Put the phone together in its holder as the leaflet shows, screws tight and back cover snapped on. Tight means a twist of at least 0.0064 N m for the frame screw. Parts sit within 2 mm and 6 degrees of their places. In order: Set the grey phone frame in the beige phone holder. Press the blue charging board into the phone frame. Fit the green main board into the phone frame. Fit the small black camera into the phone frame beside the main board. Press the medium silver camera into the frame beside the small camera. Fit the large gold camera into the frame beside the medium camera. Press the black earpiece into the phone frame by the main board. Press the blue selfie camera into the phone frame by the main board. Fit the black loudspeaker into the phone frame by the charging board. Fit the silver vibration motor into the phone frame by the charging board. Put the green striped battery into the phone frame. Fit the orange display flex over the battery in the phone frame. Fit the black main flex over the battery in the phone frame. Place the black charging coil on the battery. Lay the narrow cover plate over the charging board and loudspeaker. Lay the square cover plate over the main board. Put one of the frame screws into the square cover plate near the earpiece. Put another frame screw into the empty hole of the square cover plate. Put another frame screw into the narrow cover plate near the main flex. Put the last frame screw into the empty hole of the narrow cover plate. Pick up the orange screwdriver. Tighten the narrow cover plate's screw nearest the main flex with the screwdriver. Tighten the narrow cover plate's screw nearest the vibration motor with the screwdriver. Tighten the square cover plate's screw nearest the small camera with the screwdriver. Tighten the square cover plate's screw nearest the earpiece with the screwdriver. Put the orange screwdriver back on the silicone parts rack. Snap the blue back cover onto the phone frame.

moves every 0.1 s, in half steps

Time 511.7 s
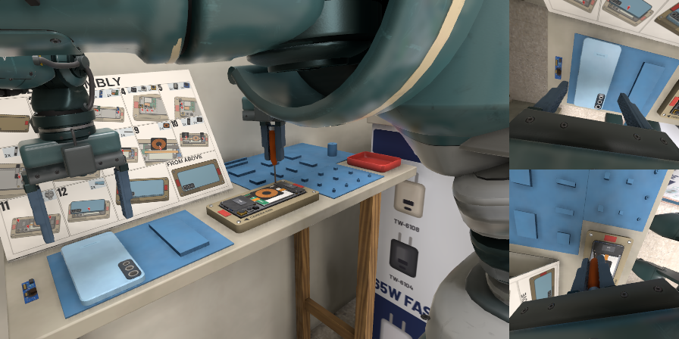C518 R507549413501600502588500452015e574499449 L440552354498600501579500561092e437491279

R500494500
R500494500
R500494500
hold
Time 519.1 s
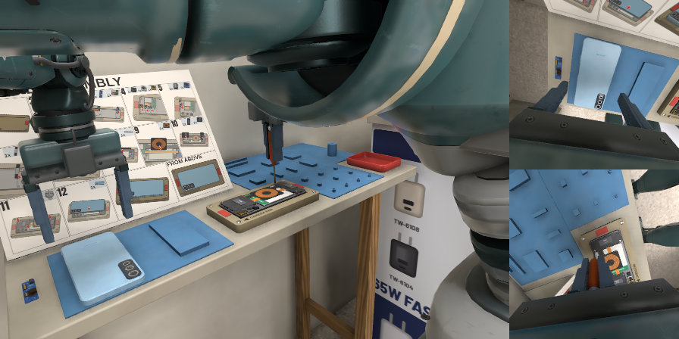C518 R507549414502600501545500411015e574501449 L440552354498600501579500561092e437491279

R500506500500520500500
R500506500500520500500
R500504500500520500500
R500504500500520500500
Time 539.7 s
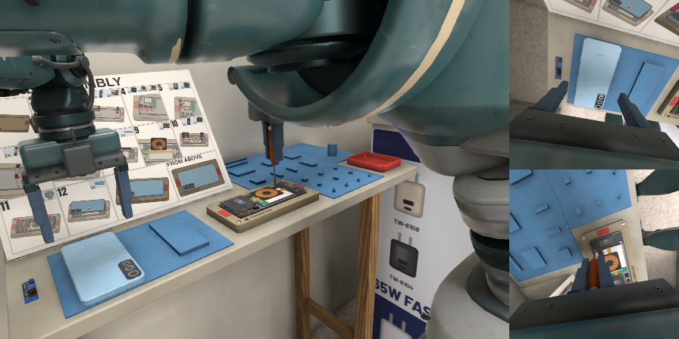C518 R507549414501600501552500414015e574501449 L440552354498600501579500561092e437491279

hold
R502502501
hold
R503500502
hold
R503498502
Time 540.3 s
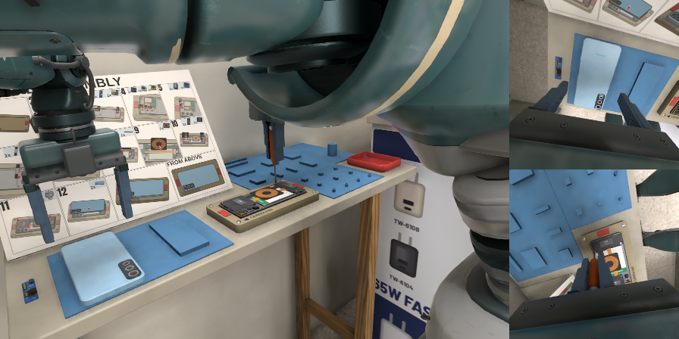C518 R508549415501600501552500415015e575501449 L440552355498600501579500561092e437491279

hold
hold
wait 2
R500502500
R500504500
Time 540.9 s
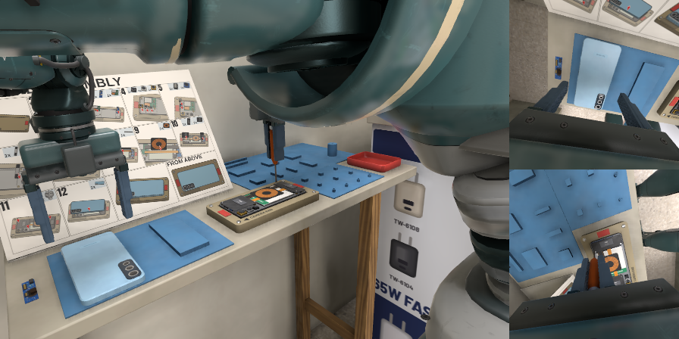C518 R508549415501600501552500415015e575500449 L440552355498600501579500561092e437491279

R500506497
R498506499
R498506499498504499500
R500506500498512499500
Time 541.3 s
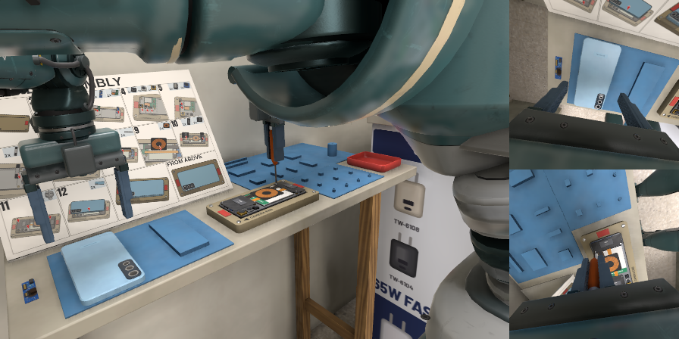C518 R508549415502600501550500414015e575500449 L440552354498600501579501561092e437491279

R500506500500518500500
R500506500500518500500
R500500500500492500500
hold
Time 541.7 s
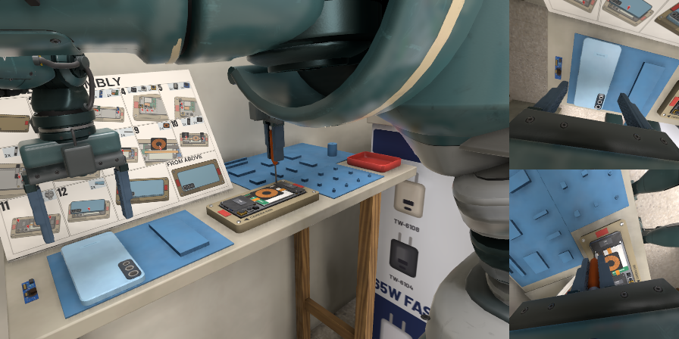C518 R508549415502600501549500413015e574501449 L440552355499600501579500561092e437491279

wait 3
R500498500
hold
R500496500
R500496500
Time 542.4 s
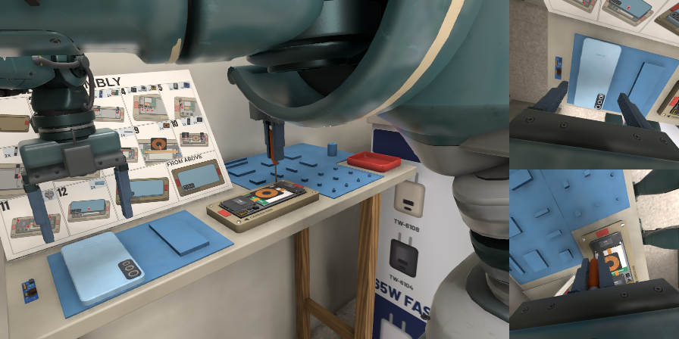C518 R508548415502600501549500413015e575500449 L440552355498600501579500561092e437491279

R500496500500494500500
R501498498499488502500
R498500499497484500500
R498502499497484500500
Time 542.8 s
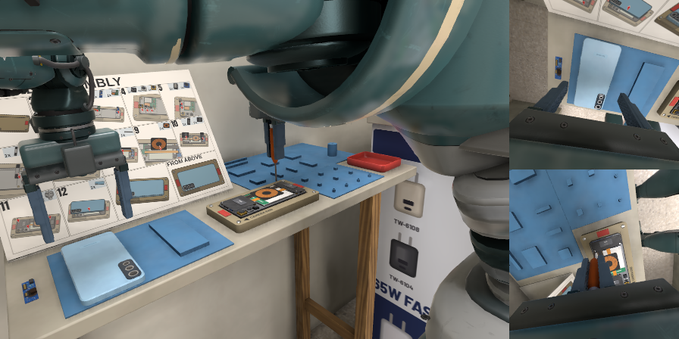C518 R508548415502600501555500417015e575500449 L440552355498600501579500561092e437491279

R500502497499484502500
R501500498499484502500
hold
R498500499500496500500
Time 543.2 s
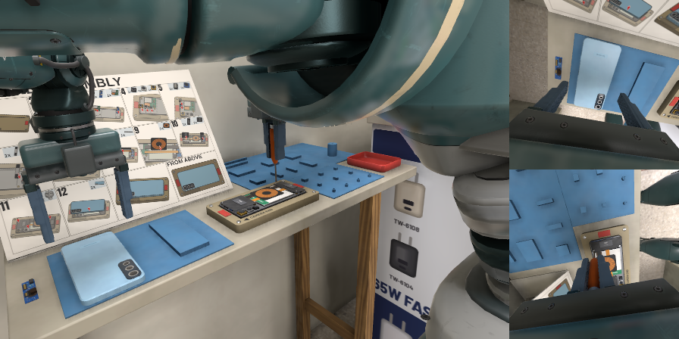C518 R508548414501600500563499423015e575500449 L440552355498600501579500561092e437491279

hold
R500500500
hold
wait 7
R498500499502500501500
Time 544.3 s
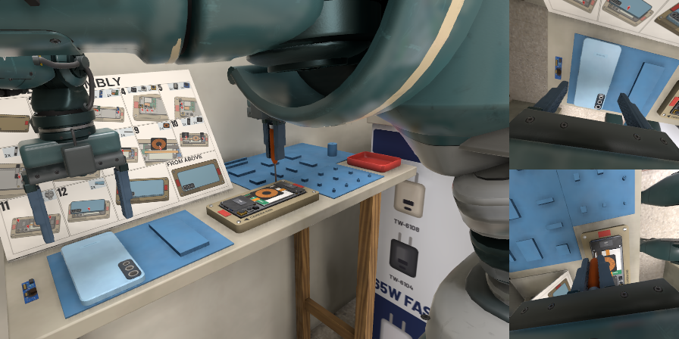C518 R508548414501600500564499423015e575500449 L440552355498600501579500561092e437491279

hold
R498502499
hold
hold
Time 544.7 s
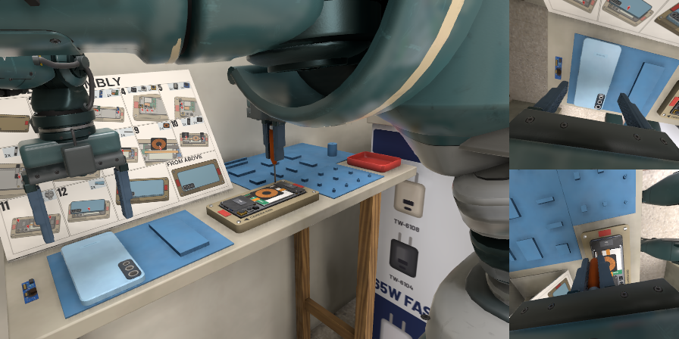C518 R507548414500600501564500423015e575500449 L440552355498600501579500561092e437491279

hold
hold
hold
R500502500
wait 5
R500502500
hold
hold
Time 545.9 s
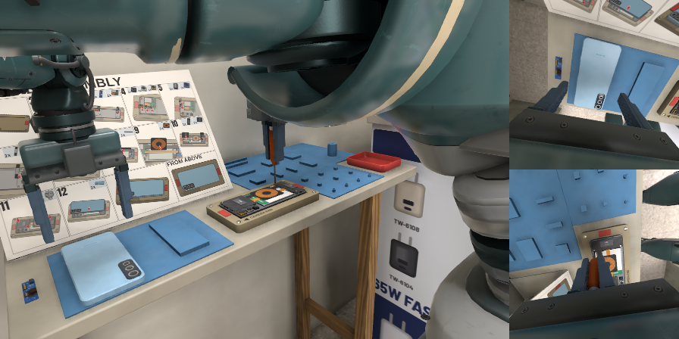C518 R507549414500600501564500423015e575500449 L440552355498600501579500561092e437491279

R500500500
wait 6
R502502501
R502504501
hold
R502504501500510500500
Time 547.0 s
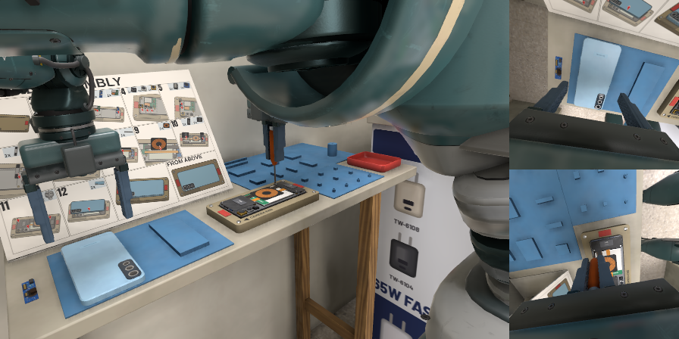C518 R507549414500600501564500423015e575501449 L440552354498600501579500561092e437491279

R502504501500524500500
R503504500500536500500
R501504498501540498500
R500504500500540497500
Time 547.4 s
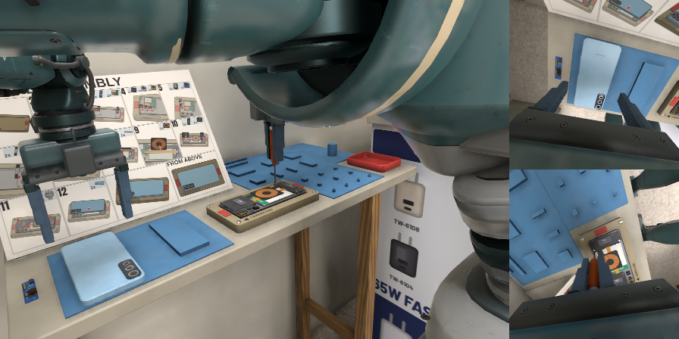C518 R508549414500600501542501409015e575501449 L440552355498600501579500561092e437491279

R502504501498540499500
R501504498500540500500
R503504500500540500500
R502504501498540499500
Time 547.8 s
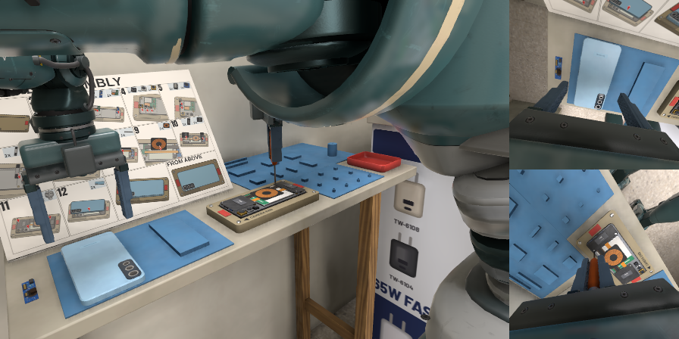C518 R508549415500600500514500401015e575502449 L440552354499600501579500561092e437491279

R500504500498540499500
R501504498501540498500
R501504498501540498500
R501502498500540500500
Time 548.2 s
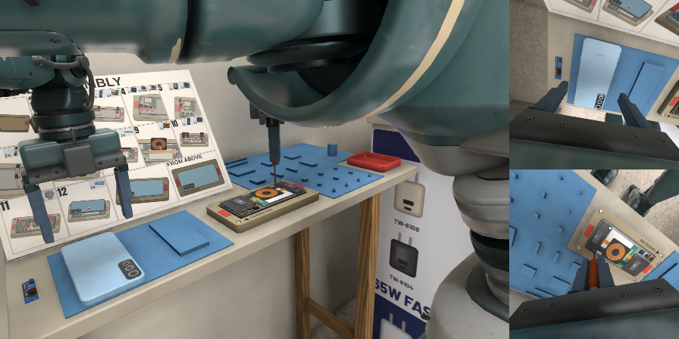C518 R508549415500600501489501401015e575503449 L440552354498600501579500561092e437491279

R500504500498540499500
R500504500498540499500
R501504498500540500500
R501502498500542500500
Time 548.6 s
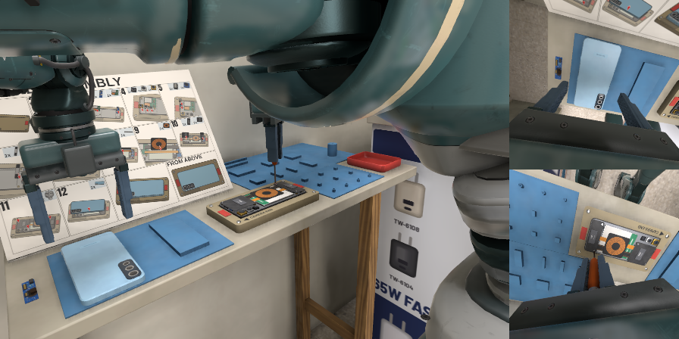C518 R508549415500600500457500410015e575504449 L440552355498600501579500561092e437491279

R501504498500540500500
R500504500498540499500
R500504500500540500500
R500502500500540500500
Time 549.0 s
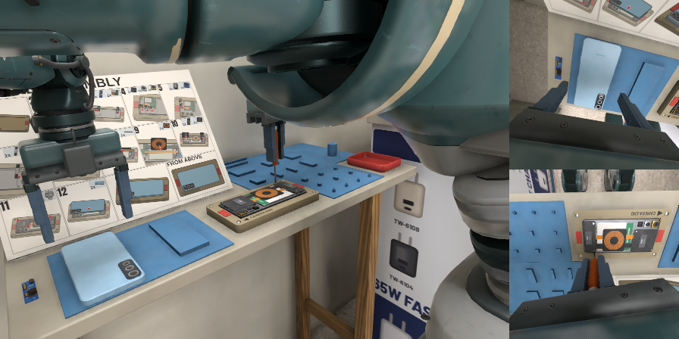C518 R509549415500600500436500424015e575505448 L440552354498600501579500561092e437491279

R498504499501540498500
R497504500500540497500
R500502500500540500500
R502504501499530502500
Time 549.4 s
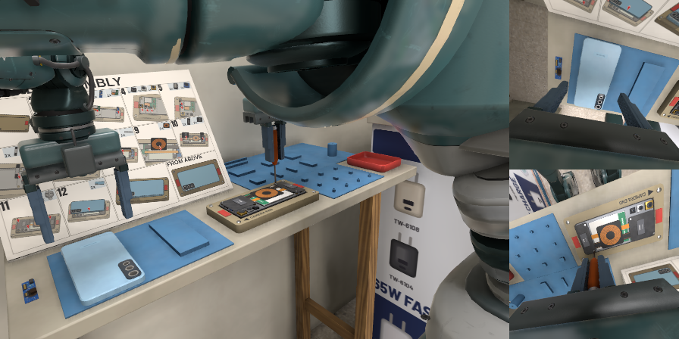C518 R509549415500600500415500448015e574506448 L440552354499600501579500561092e437491279

R500504500500514500500
hold
R500502500
R500502500500500500500
hold
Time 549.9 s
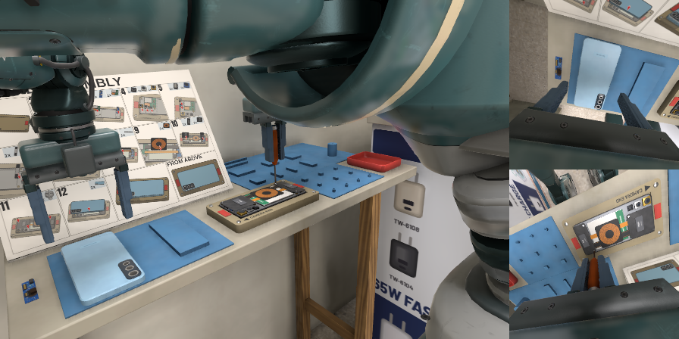C518 R509549415500600500413500451015e574506448 L440552355498600501579500561092e437491279

hold
hold
R500504500500508500500
R500502500500524500500
R500502500500536500500
